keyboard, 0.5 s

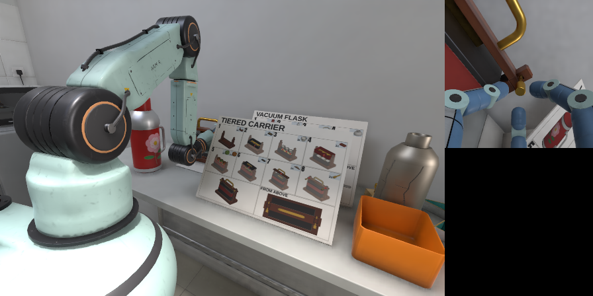R 5 231 851, 51 -3 86, 73 -50 -46, 28, tips 0 -22 146, 20 11 146, -19 11 146. Base. Camera 1238, 1 32 95, 100 -3 0

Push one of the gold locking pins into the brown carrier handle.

> a20 r14 w2 k25 q6 j2 z2 thumb 0 -1 0 index 0 0 1
